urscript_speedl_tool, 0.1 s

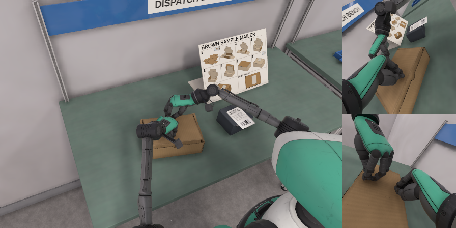R 53 849 736, -34 93 -16, -94 -34 7, 0, tips 14 47 122, 21 52 126, 4 49 125, -12 51 122, -28 53 109. L 56 847 636, 10 98 15, -49 18 -85, 0, tips 13 -52 121, 22 -44 123, 3 -53 126, -13 -51 122, -28 -53 109. Base. Camera 1834, 5 74 67, 100 -7 0

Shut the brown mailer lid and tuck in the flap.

speedl(in_tool([0.000, 0.000, 0.000, 0.00, 0.00, 0.00]), a=5) # right
rq_move(255) # right
set_thumb([0.000, 0.000, 0.000]) # right
set_index([0.000, 0.000, 0.000]) # right
set_middle([0.000, 0.000, 0.000]) # right
set_ring([0.000, 0.000, 0.000]) # right
set_little([0.000, 0.000, 0.000]) # right
speedl(in_tool([-0.001, 0.004, 0.022, 0.00, 0.00, 0.00]), a=5) # left
rq_move(255) # left
set_thumb([0.000, 0.000, 0.000]) # left
set_index([0.000, 0.000, 0.000]) # left
set_middle([0.000, 0.000, 0.000]) # left
set_ring([0.000, 0.000, 0.000]) # left
set_little([0.000, 0.000, 0.000]) # left
set_base([0.000, 0.000, 0.00])
